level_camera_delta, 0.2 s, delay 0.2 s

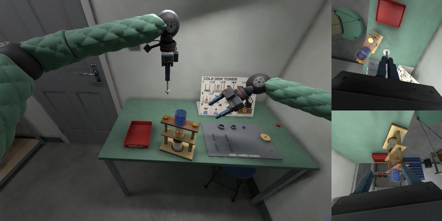R 241 402 490, -72 69 2, 13 16 -98, 78. L 8 265 565, 0 100 0, 4 0 100, 7. Base. Camera 686, 0 64 77, 100 0 0

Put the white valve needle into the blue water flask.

R506490464501499493500 L531495445500500500498 B500500500
